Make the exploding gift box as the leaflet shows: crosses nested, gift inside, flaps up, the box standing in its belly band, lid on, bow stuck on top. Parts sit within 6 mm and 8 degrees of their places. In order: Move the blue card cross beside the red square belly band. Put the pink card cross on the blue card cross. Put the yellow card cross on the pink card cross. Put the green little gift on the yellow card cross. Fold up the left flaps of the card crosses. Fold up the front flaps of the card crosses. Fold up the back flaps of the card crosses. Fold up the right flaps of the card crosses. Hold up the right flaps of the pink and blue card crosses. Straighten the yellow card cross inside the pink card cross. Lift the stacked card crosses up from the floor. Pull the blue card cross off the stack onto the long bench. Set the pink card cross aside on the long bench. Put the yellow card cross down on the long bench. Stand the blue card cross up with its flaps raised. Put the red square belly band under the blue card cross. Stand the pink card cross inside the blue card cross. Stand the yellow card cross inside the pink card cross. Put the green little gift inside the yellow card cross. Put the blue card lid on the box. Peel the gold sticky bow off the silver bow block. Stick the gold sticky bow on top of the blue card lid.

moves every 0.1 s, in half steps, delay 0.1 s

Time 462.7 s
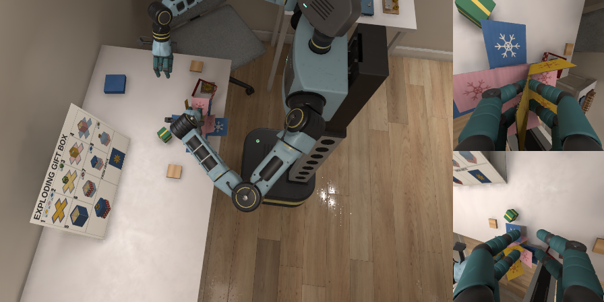C569 R446777437495591459510541591023t519481631i519520631m481517631r481479631e514722500 L475797398512583555509444582000t518505628i519495629m481496630r481506629e522759312

Rt500504500i500496500m500495500r500504500
Rt500504500i500496500m500495500r500504500
Rt500504500i500496500m500496500r500504500
Rt500504500i500496500r500504500
Rt500504500i500496500r500504500
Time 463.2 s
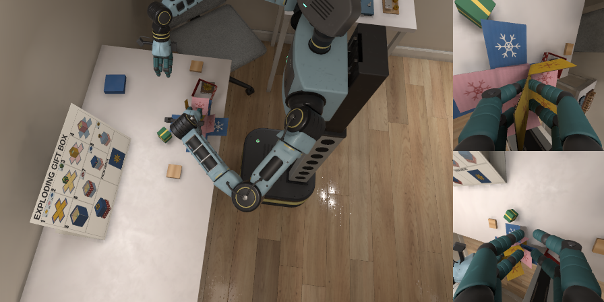C569 R446777437496591459510541591011t519487631i519514631m481511631r481485631e514722500 L475797398512583555509444582000t518505628i519495629m481496630r481506629e522759312

Ri500496500r500504500
Rr500504500
Rt500502499i500496499m500494498r500504499
Rt500507497i500489495m500487494r500511495
Rt500501500i500498499m500497499r500502499
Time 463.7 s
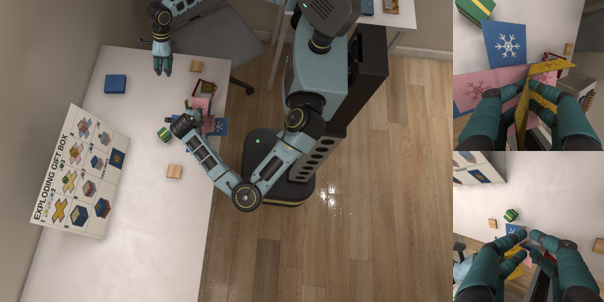C569 R446777437495591459509541591001t519491630i519509630m481507630r481491630e514722500 L475797398512583555509444582000t518505628i519495629m481496630r481506629e522759312

Rt500504498i500494497m500494497r500507497
Rt500507496i500488494m500488494r500513494
Rt500498501i500503501m500503501r500497501
Rt500500501i500499500m500498500r500502500
Rt500504499i500493498m500492497r500508497
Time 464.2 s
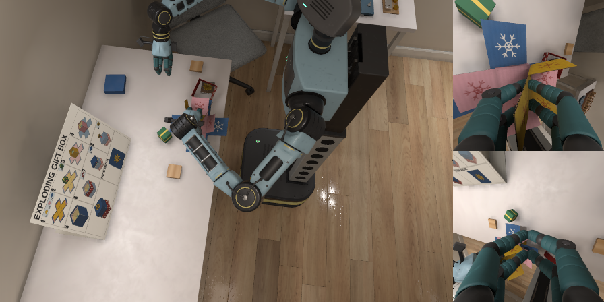C569 R446777437495591459510541591000t519492630i519507629m481506630r481492630e514722500 L475797398512583555509444582000t518505628i519495629m481496630r481506629e522759312

Rt500508497i500489495m500488494r500512495
Rt500498501i500504502m500504501r500498501
hold
hold
Ri500502501m500502501
